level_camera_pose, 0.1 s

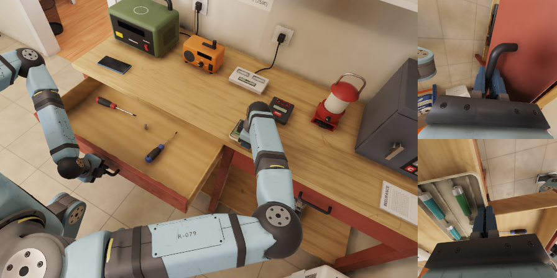R 213 757 514, 0 100 0, -50 0 -86, 2. L -336 906 462, 24 86 44, 41 -51 76, 12. Camera 948, 8 82 57, 100 -9 0
R553689379500600500450500414002 L416726365524586544541449576012

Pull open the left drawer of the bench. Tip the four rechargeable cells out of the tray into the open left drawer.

R543689380500600501444501417000 L416726365525586544541449576027
